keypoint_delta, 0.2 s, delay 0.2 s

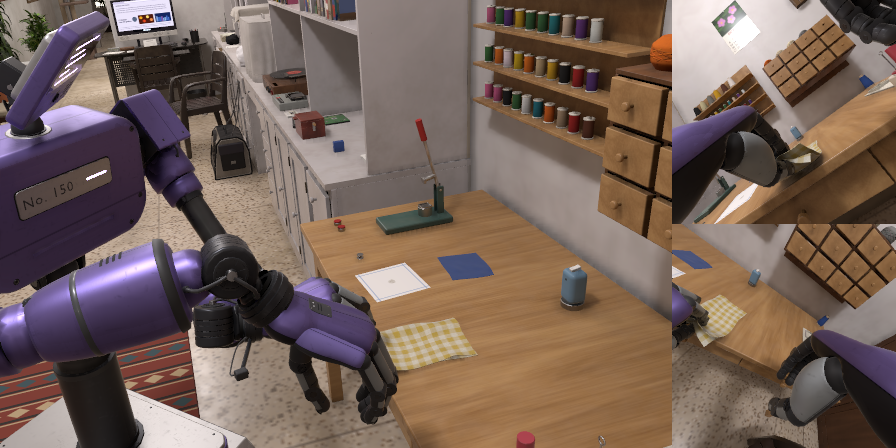R -49 713 820, 0 100 0, 100 0 9, 46, tips 27 46 218, 37 118 220, 7 118 219, -22 119 212, -49 122 191. L -8 809 1118, 69 70 18, -68 71 -17, 0, tips 27 -73 217, 36 -97 221, 7 -93 219, -22 -89 213, -48 -91 191. Camera 860, -4 42 91, 100 9 0

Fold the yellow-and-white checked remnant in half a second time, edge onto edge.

R500500500496500499504500500t500500500r500500500 L501497500499500500499500500t502474490i499518494m501508496r500500500l500500500
